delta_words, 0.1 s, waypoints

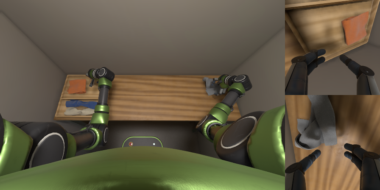R 543 823 417, -1 100 4, 21 4 -98, 60, tips 0 -39 145, 12 38 146, -12 38 147. L -358 793 482, -36 90 25, -87 -42 25, 35, tips 0 27 145, 12 -26 146, -12 -26 146. Base. Head 0 66. Camera 918, 0 91 41, 100 0 0

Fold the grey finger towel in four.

R right 3 down 12 away 3 tipaway 1 close 1t500500500i500500500m500501500 L right 16 up 3 away 10 tipaway 6 cw 9 tipleft 3 open 1t500501500i500499500m500500500 B500500500 E503499
